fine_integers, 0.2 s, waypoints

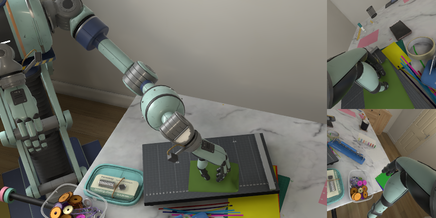R 515 11 1047, 0 0 -100, 100 0 0, 96, tips 15 -12 123, 21 106 124, 4 106 125, -13 107 122. L 710 440 831, -1 2 -100, -50 -87 -1, 16, tips 15 -31 124, 21 -62 125, 4 -61 125, -12 -62 122. Camera 1459 49 1891, -69 24 -68, 39 92 -8
51468,1111,104715,22216,22199,-12,9600,1492,-1201,12307,2112,10563,12425,393,10631,12533,-1256,10666,12163,71020,43967,83123,-30203,8108,168,1586,1550,-3074,12445,2067,-6170,12524,438,-6149,12529,-1202,-6163,12161

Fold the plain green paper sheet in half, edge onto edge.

51442,1069,104769,22214,22199,-3,9600,1492,-1200,12307,2112,10562,12425,393,10631,12533,-1256,10666,12164,70936,43895,82444,-30250,7968,145,1267,1549,-3424,12336,2067,-5930,12473,436,-6105,12524,-1202,-5720,12161
